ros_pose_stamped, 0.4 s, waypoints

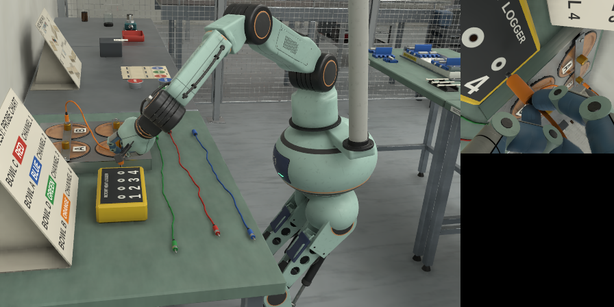R 574 214 117, 36 -68 -64, 32 -55 77, 14, tips 0 28 101, 8 -1 142, -8 -2 142. Base. Camera 641 1574 689, -24 -89 -39, -97 24 5
pose: {position: {x: 0.5737, y: 0.2135, z: 0.1166}, orientation: {x: 0.876, y: 0.229, z: 0.098, w: 0.413}}
gripper: {position: 0.0136}
thumb: {thumb_x: 0.0000, thumb_y: 0.0283, thumb_z: 0.1006}
index: {index_x: 0.0075, index_y: -0.0007, index_z: 0.1423}
middle: {middle_x: -0.0083, middle_y: -0.0017, middle_z: 0.1422}
base: {forward: 0.0000, left: 0.0000, turn_left: 0.000}

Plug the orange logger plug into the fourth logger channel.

pose: {position: {x: 0.5739, y: 0.2132, z: 0.1061}, orientation: {x: 0.874, y: 0.228, z: 0.099, w: 0.416}}
gripper: {position: 0.0148}
thumb: {thumb_x: 0.0000, thumb_y: 0.0282, thumb_z: 0.1006}
index: {index_x: -0.0083, index_y: -0.0029, index_z: 0.1330}
middle: {middle_x: 0.0085, middle_y: -0.0019, middle_z: 0.1331}
base: {forward: -0.0001, left: 0.0002, turn_left: 0.000}
